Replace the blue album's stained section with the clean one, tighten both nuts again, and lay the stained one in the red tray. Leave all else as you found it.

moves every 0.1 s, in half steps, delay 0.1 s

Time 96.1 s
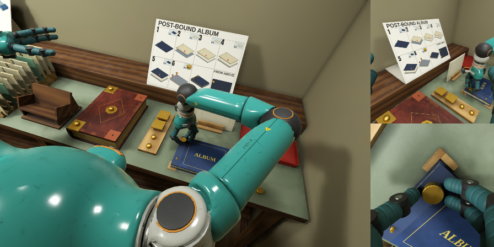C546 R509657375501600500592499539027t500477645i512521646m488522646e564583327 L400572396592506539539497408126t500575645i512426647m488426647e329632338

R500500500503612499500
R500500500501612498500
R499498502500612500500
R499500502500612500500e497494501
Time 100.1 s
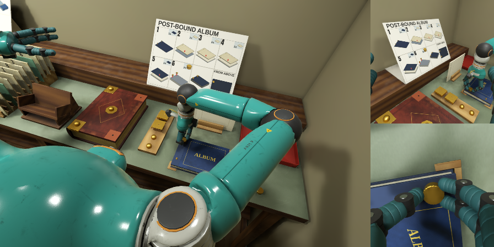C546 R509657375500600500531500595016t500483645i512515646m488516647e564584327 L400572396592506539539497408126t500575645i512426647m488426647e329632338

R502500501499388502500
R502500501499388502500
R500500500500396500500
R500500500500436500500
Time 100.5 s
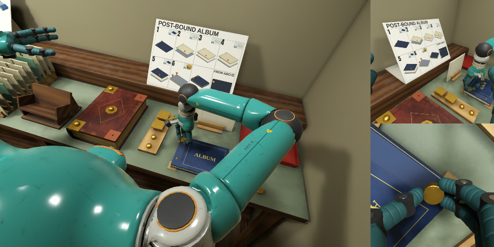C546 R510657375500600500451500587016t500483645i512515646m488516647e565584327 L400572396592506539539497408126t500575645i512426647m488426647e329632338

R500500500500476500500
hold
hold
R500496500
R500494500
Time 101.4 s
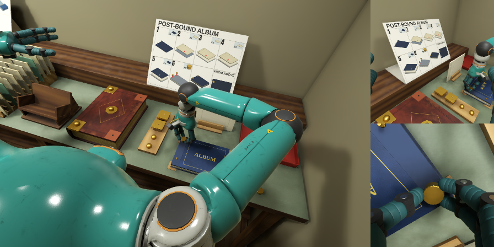C546 R510655375500600500435500576016t500483645i512515646m488516647e565583326 L400572396592506539539497408126t500575645i512426647m488426647e329632338

hold
R509482496
R523466490500504500500
R553472480500528500500e531474458
R579492469500556500500e543478439
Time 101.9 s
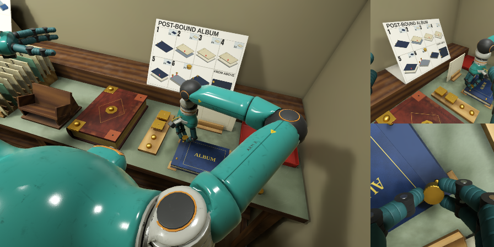C546 R512651374500600500436500577016t500483645i512515646m488516647e566581324 L400572396592506539539497408126t500575645i512426647m488426647e329632338

R595500461500584500500m500489496
R598502459500602500500
R600502460500610500500
R599502461501612498500
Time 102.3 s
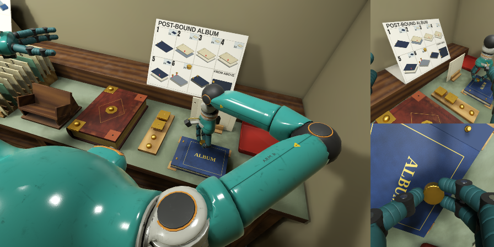C546 R531651367500600500488500599016t500483645i512515646m488516647e576578309 L400572396592506539539497408126t500575645i512426647m488426647e329633338

R600502460499612497500e525486425
R599502461500610500500e520484427
R599502461500610500500e516482427
R599502461501612498500
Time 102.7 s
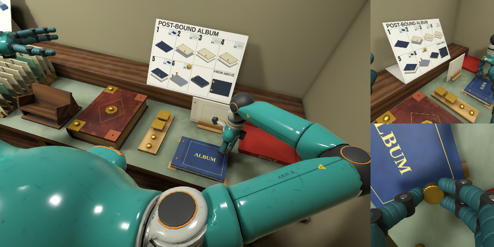C546 R555651357500600500573500568016t500483645i512515646m488516647e583574288 L400572396592506539539497408126t500575645i512426647m488426647e329633338

R599502461501612498500
R597506461500610500500
R594514463501610498500
R585528468501608498500
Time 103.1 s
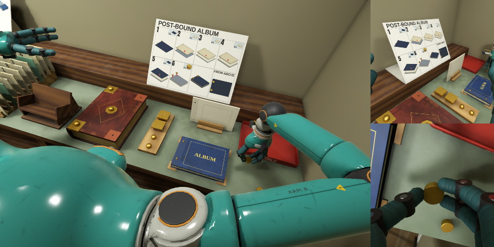C546 R574652350500600500600500501016t500483645i512515646m488516647e584573279 L400572396592506539539497408126t500575645i512426647m488426647e329633338

R553544480501590498500
R520552492500568500500
R502544501500536500500
R499528502500512500500t500509497i500494498m500492497
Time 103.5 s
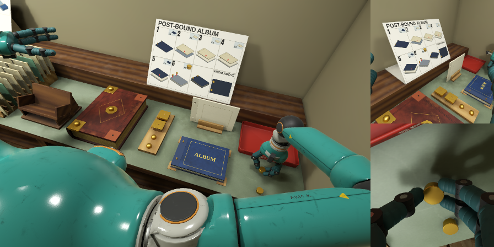C546 R586662345500600500577500436016t500483645i512515646m488516647e585576277 L400572396592506539539497408126t500575645i512426647m488426647e329633338

Rt500503499i500498499m500497499
R500504500t500499500i500501500m500501500
Rt500498500i500502500m500502500
Rt500497500i500503500m500503500
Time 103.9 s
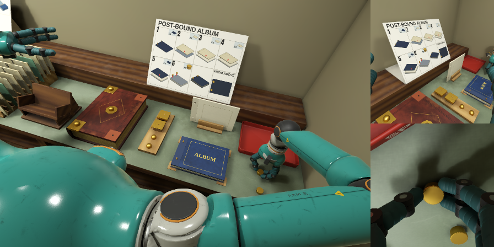C546 R586664346500600500575500434017t500482645i512516646m488516647e585576277 L400572396592506539539497408126t500575645i512426647m488426647e329632338

Rt500496500i500504500m500505500
Rt500491500i500509500m500510500
Rt500490500m500511500
Rt500490500m500510500
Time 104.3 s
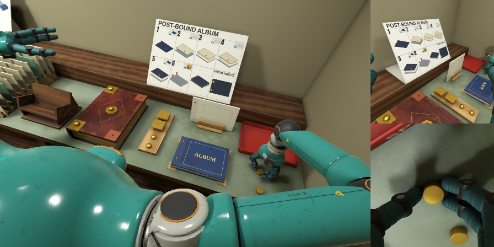C546 R586664346500600500575500434028t500477645i512521646m488522646e585577277 L400572396592506539539497408126t500575645i512426647m488426647e329633338

Rt500493500i500504500m500507500
hold
Rt500499500i500499500m500501500
Rt500507499i500495499m500494499
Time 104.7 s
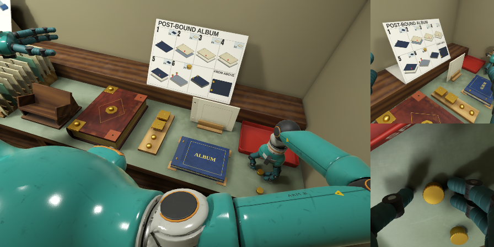C546 R586664346500600500575500434042t500469645i512526646m488529646e585577277 L400572396592506539539497408126t500575645i512426647m488426647e329633338

Rt500513497i500491498m500490498
Rt500514497i500490498m500489498
R500496500t500511498m500491499
R500478500t500494503i500507502m500504502
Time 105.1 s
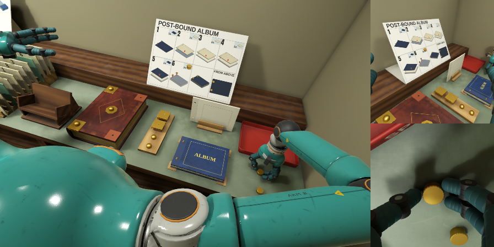C546 R586664346500600500575500434019t500482642i512517645m488519644e585576277 L400572396592506539539497408126t500575645i512426647m488426647e329633338

R500454500t500490503i500510502m500507502
R497430501500502500500t500489503i500511502m500508502e496470487
R487418502500508500500t500494501i500506501
R461438509500526500500t500490500i500510500m500510500
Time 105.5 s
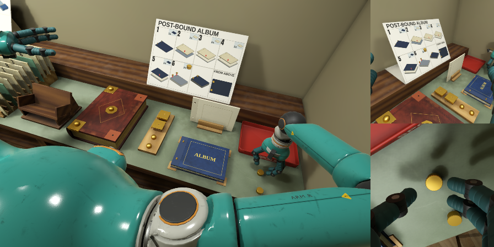C546 R586653346500600500575500433037t500472646i512526647m488526647e585573275 L400572396592506539539498408126t500575645i512426647m488426647e329632338

R435468516500544500500t500497500i500504500m500504500
R421488522500554500500t500490500i500510500m500511500
R415496524500558500500t500497500i500503500m500504500
R415500521500558500500t500489500i500511500m500511500
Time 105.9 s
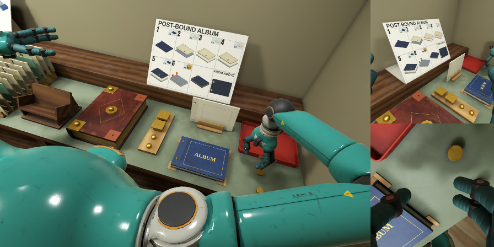C546 R569646350500600500544500410054t500463646i512535647m488535647e584571279 L400572396592506539539497408126t500575645i512426647m488426647e329632338

R416500522500558500500t500497500i500503500m500503500
R416500522500558500500t500490500i500511500m500510500
R416500522500556500500t500497500i500504500m500504500e491500552
R420500519502554501500t500489500i500511500m500511500e487494550
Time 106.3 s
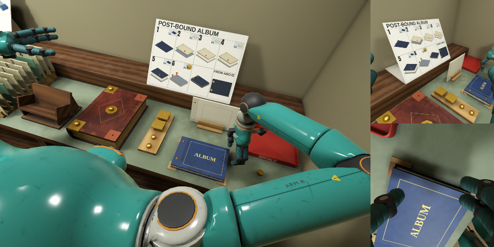C546 R553646354501600500508500400068t500457646i512542647m488541647e583572286 L400572396592506539539497408126t500575645i512426647m488426647e329632338

R428500517501550503500t500496500i500504500m500504500e487498547
R443500513499540502500t500489500i500511500m500511500
R461502509499528502500t500484500i500516500m500516500
R481500506t500476500i500523500m500523500
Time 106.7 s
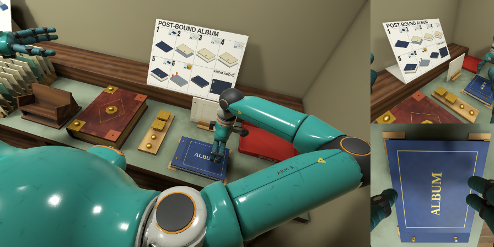C546 R539646357500600499475499403085t500448646i512551647m488550647e580571296 L400572396592507539539497408126t500575645i512426647m488426647e329632338

R495500502500504500500i500519500m500520500
Ri500513499m500513499
Rt500495499
hold
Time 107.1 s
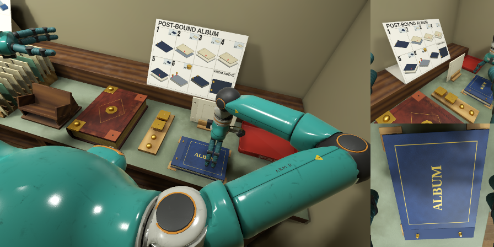C546 R538646357500600499472499404126t500427646i512573647m488573647e580572298 L400572396592506539539497408126t500575645i512426647m488426647e329632338

hold
Rt500495498i500505498m500505498
Rt500487492i500514493m500514493
Rt500479485i500523486m500523486
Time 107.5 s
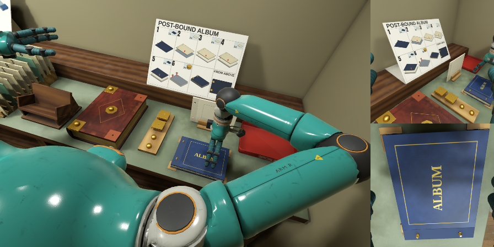C546 R538646357500600499472499404126t500420643i512578645m488578645e580572298 L400572396592506539539497408126t500575645i512426647m488426647e329632338

Rt500477482i500523484m500524484
Ri500517487m500517487
hold
hold
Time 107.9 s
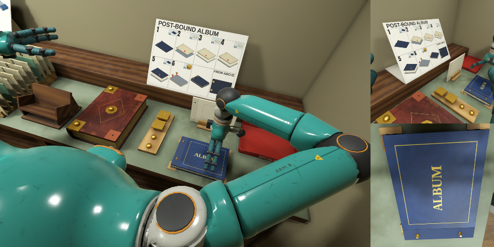C546 R538646357500600499472499404126t500399626i512601630m488601630e580572298 L400572396592506539539497408126t500575645i512426647m488426647e329632338

hold
R488514501t500503503i500497502m500498502
R472528501t500503502i500498502
R458544503499500502500t500503502i500496502m500496502
R452550506t500505504i500494503m500491505
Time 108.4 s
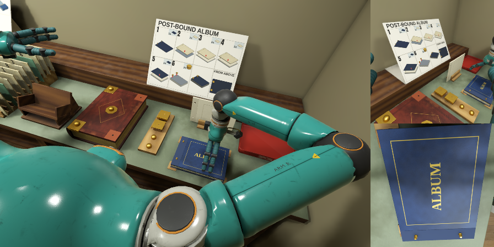C546 R535649357500600499472499404126t500400627i512600630m488600630e579573300 L400572396592506539539497408126t500575645i512426647m488426647e329632338

R454550505499500502500t500505504m500490505
R461544505t500504504i500494503m500495503
R472534506t500504504i500495503m500497502
R481526506t500504504
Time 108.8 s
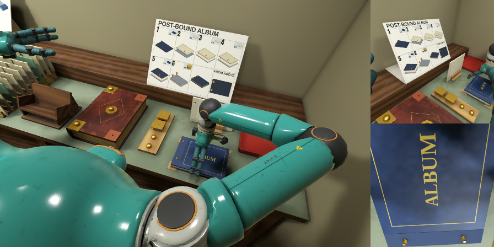C546 R525660359499600498472498404126t500405632i512592634m488591636e576580310 L400572396592506539539497408126t500575645i512426647m488426647e329632338

R490514502t500501501i500499501
Rt500505503i500496503m500495503
Rt500502502i500499501m500499501
Rt500502501
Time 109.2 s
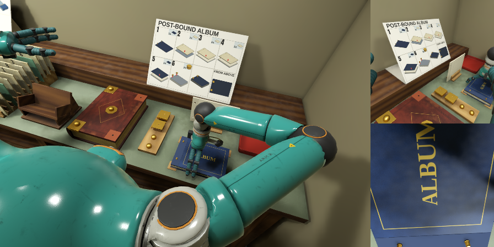C546 R523663359499600498471498404126t500409635i512589637m488588637e575581312 L400572396592506539539497408126t500575645i512426647m488426647e329632338

Rt500503502i500497502m500497502
Rt500512508i500489508m500488508
hold
Rt500511507i500489507m500489507
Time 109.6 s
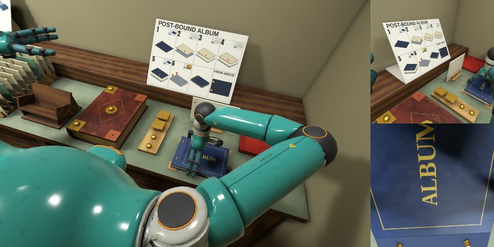C546 R523663359499600499471498404126t500414639i512584641m488583641e575581311 L400572396592506539539497408126t500575645i512426647m488426647e329632338

R500500500t500503501i500499500m500499500
Rt500510504i500493502m500493502
Rt500519507i500487504m500487504
Rt500520507i500486505m500485505
Rt500522508i500483506m500483506
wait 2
R500494500
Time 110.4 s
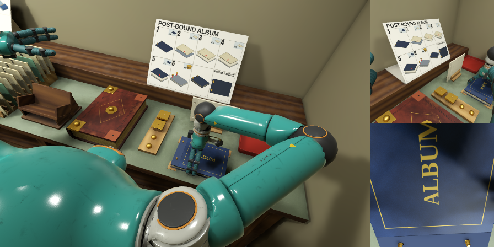C546 R523663359499600499471498404126t500417641i512581642m488581642e575581311 L400572396592506539539497408126t500575645i512426647m488426647e329632338

R500486500
R500480500
R500478500
R499478502
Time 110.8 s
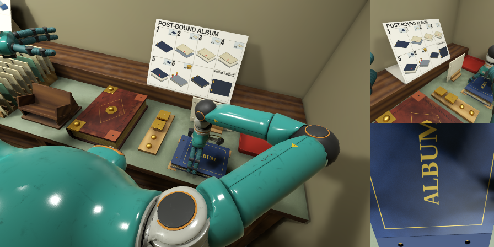C546 R523660359499600499471498404126t500417641i512581642m488581642e575580311 L400572396592506539539497408126t500575645i512426647m488426647e329632338

R499476502
R500484500
hold
hold
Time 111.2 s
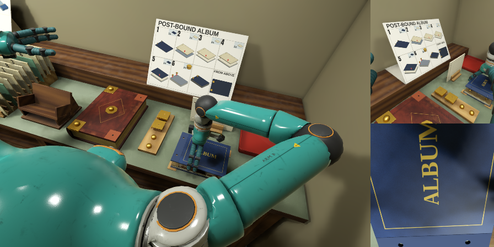C546 R523656359499600499472498404126t500417641i512581642m488581642e576578310 L400572396592506539539497408126t500575645i512426647m488426647e329632338

hold
R520494492e506486485
R541488486i500484506m500482507
R562486476
R578488466498500499500
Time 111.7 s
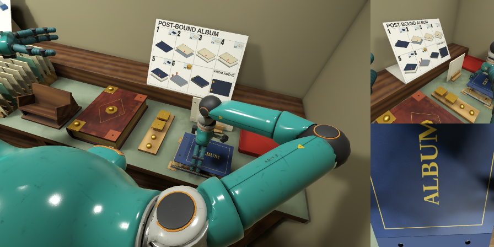C546 R527655358499600499472498404126t500417641i512581642m488581642e577576306 L400572396592506539539497408126t500575645i512426647m488426647e329633338

R590494461
R595500461499500497500
R596502462
R595502464499500497500
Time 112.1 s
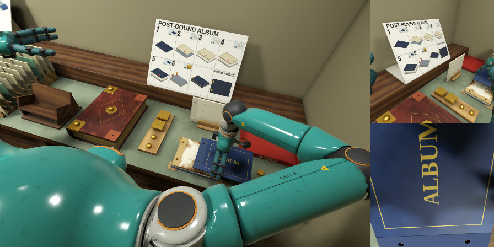C546 R548654349500600498472498404126t500417641i512581642m488581643e583573286 L400572396592506539539497408126t500575645i512426647m488426647e329633338

R594502463499500497500
R595504461499500497500
R592508462499500497500
R583516467499500497500
